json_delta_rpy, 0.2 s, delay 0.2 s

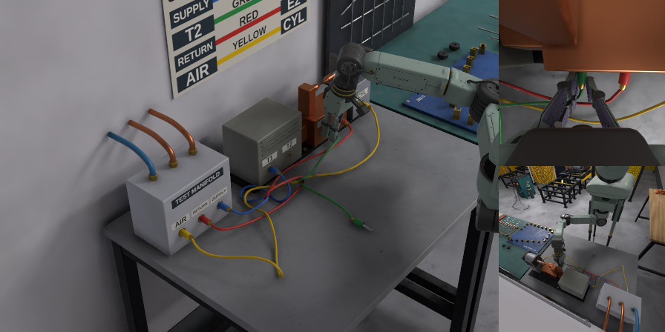R 799 -170 858, 21 0 -98, 1 -100 0, 14. Base. Camera -209 1254 2048, 55 -59 -60, -75 -66 -4

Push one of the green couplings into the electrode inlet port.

{"arm": {"position": {"x": 5.7, "y": 0.1, "z": -0.9}, "rotation": {"roll": 0.1, "pitch": -0.6, "yaw": 0.1}, "grip": 0.00}, "base": {"forward": -0.5, "left": 0.0, "turn_left": 0.0}}
